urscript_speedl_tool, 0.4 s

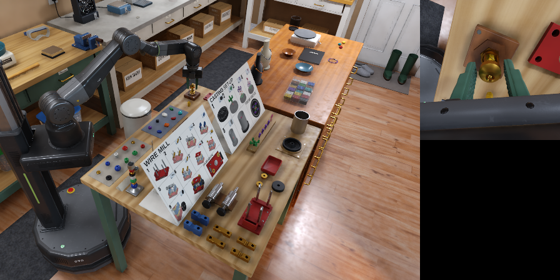R -53 996 1557, 0 100 0, 100 0 -4, 37. Base. Camera 1064, 3 67 74, 100 -5 0

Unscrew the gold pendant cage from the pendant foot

speedl(in_tool([-0.002, 0.001, -0.001, -0.02, 0.00, 0.21]), a=5)
rq_move(251)
set_base([0.000, 0.000, 0.000])
